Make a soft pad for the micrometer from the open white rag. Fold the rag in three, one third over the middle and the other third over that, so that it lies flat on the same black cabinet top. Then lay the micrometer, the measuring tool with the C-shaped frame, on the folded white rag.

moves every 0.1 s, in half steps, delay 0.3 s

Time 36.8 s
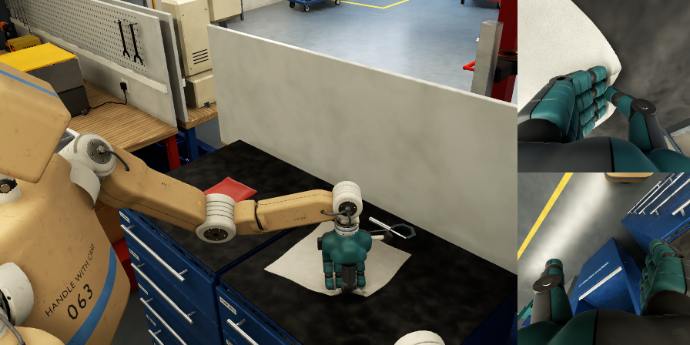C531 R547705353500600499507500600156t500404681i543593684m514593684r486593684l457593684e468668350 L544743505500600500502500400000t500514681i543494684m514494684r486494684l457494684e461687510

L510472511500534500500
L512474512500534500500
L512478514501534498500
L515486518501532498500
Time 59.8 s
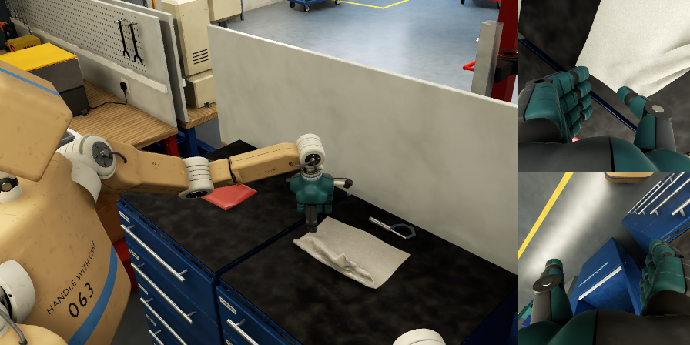C531 R547705354500600499507501600156t500404681i543593684m514593684r486593684l457593684e468668349 L529733569503598520483520403051t500540681i543463684m514463684r486463684l457463684e444678545

L535480414488530505500
L531482423488528505500
L525484434488524505500
L516486449491518504500
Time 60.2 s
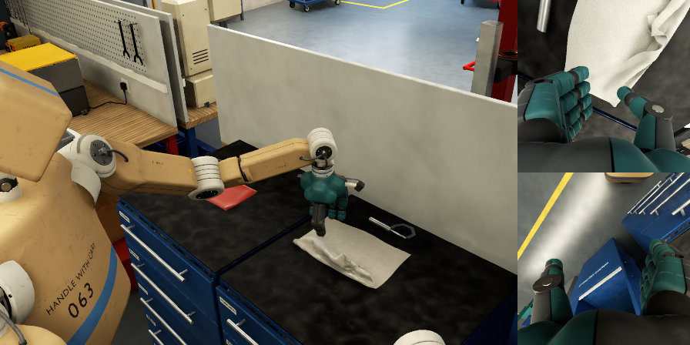C531 R547705354500600499507501600156t500404681i543593684m514593684r486593684l457593684e468668349 L537727553502600509463509407051t500540681i543463684m514463684r486463684l457463684e452675540

L510488464495512501500
L502492480
L498494492498502499500
L497496498
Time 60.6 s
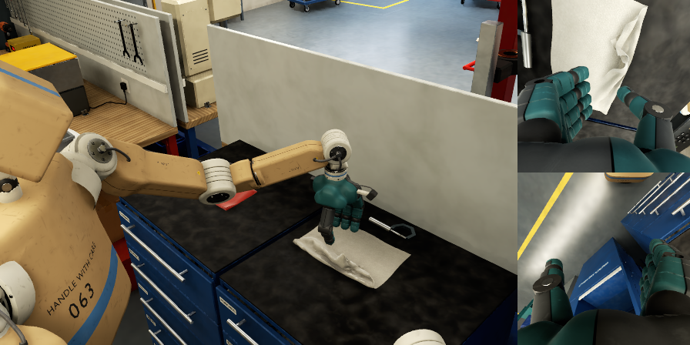C531 R547705354500600499507501600156t500404681i543593684m514593684r486593684l457593684e468668349 L542725540499600501448501414051t500540681i543463684m514463684r486463684l457463684e460674532

hold
L494496499
L487498499497504501500
L476500502496508502500
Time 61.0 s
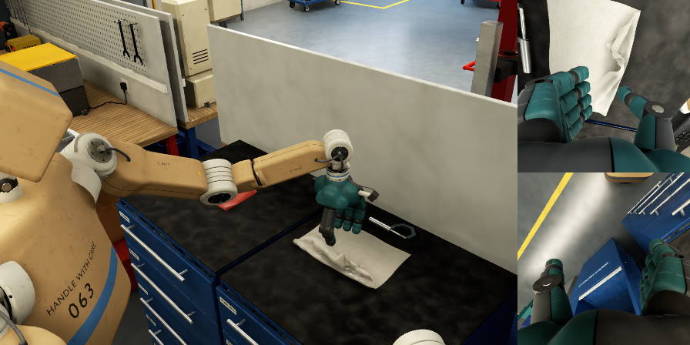C531 R547705354500600499507501600156t500404681i543593684m514593684r486593684l457593684e468668349 L543724539500600500447500415051t500540681i543463684m514463684r486463684l457463684e461673531

L462502505494516506500
L448504509490522508500
L437508512487526511500
L435512512487528511500
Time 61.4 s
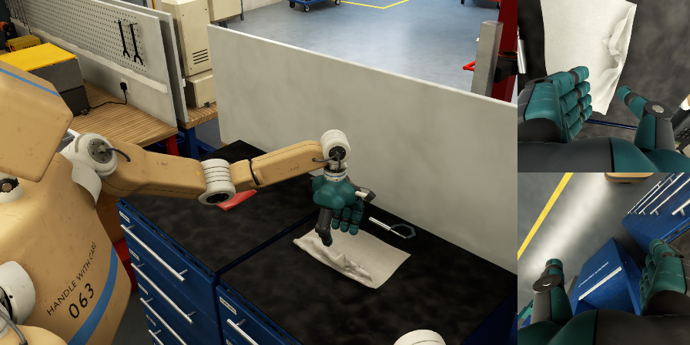C531 R547705354500600499507501600156t500404681i543593684m514593684r486593684l457593684e468668349 L541725539499600498444498417051t500540681i543463684m514463684r486463684l457463684e459674532

L440522511489526510500
L452532506490520508500
L470536503494512506500
L487530499
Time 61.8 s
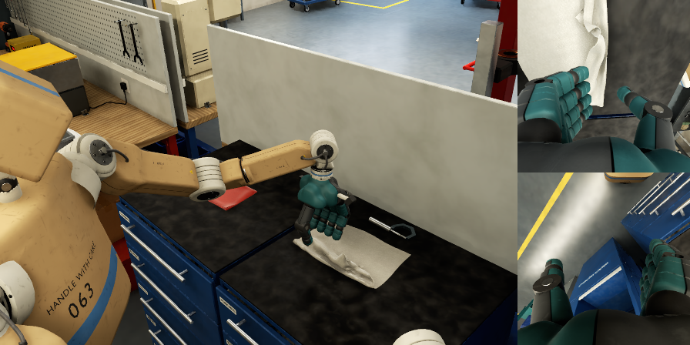C531 R547705354500600499507501600156t500404681i543593684m514593684r486593684l457593684e468668349 L527728542490599491429486431051t500540681i543463684m514463684r486463684l457463684e452676539

L495516497499500502500
hold
hold
hold
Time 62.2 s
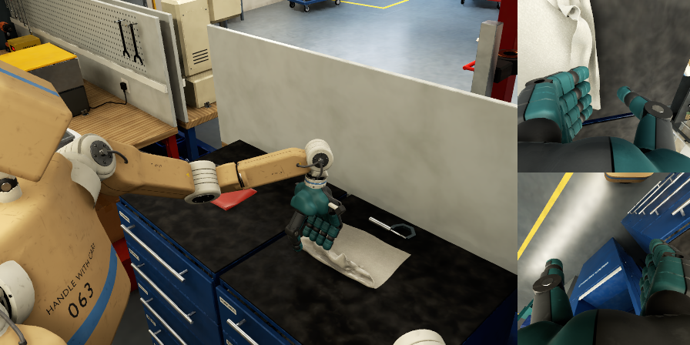C531 R547705354500600499507501600156t500404681i543593684m514593684r486593684l457593684e468668349 L522736543485598488424481438051t500540681i543463684m514463684r486463684l457463684e449678540

hold
hold
L497496498
L497498498
L497504498501502498500
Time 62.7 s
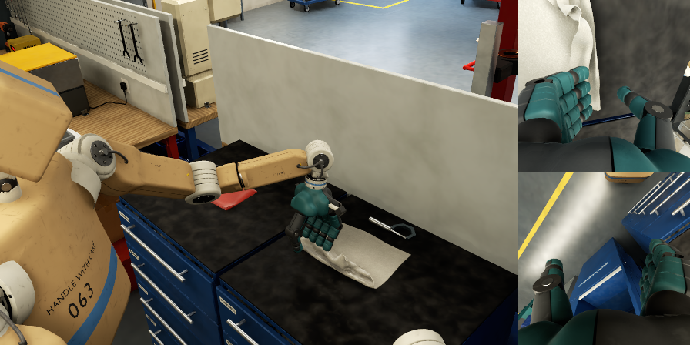C531 R547705354500600499507501600156t500404681i543593684m514593684r486593684l457593684e468668349 L522736543485598488424481438051t500540681i543463684m514463684r486463684l457463684e449678539

L495506497
L495508497
L497506498
L497506498
L497506498
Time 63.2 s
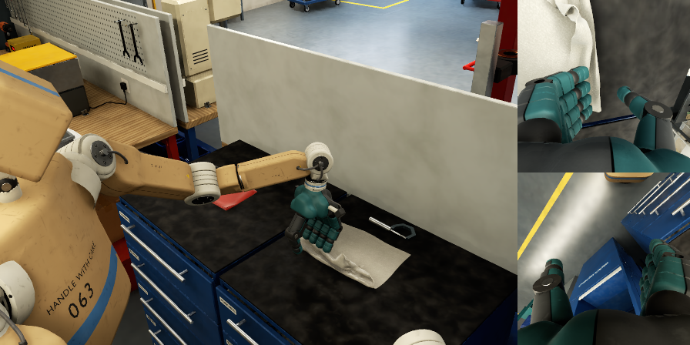C531 R547705354500600499507501600156t500404681i543593684m514593684r486593684l457593684e468668349 L522738543486598488424481438051t500540681i543463684m514463684r486463684l457463684e449679539

L497508498
L497508498
L497508498
L497506498
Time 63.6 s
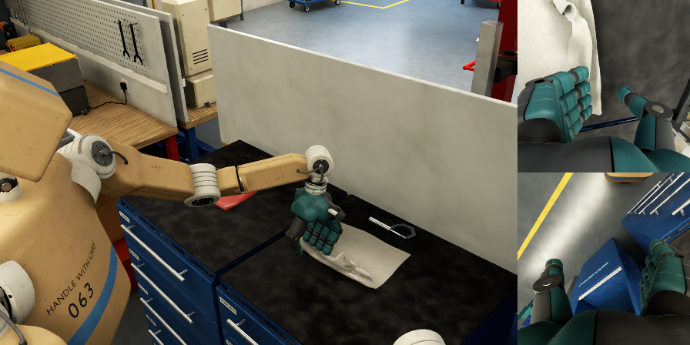C531 R547705354500600499507501600156t500404681i543593684m514593684r486593684l457593684e468668349 L522740543485598488423481438051t500540681i543463684m514463684r486463684l457463684e449680538

L495494497
L495494497
hold
hold
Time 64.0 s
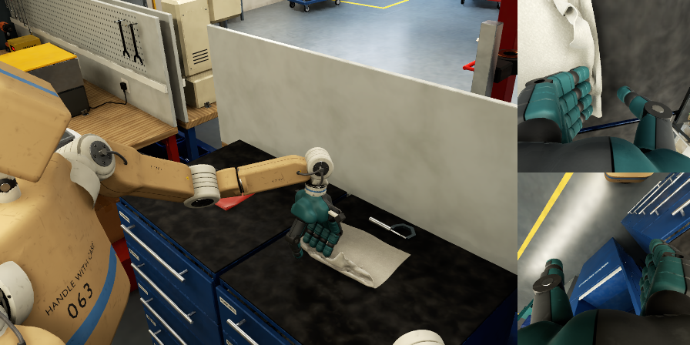C531 R546705354500600499507501600156t500404681i543593684m514593684r486593684l457593684e468668349 L522741543486598489423482438051t500540681i543464683m514464683r486464683l457464683e449680538

hold
hold
hold
L493496496
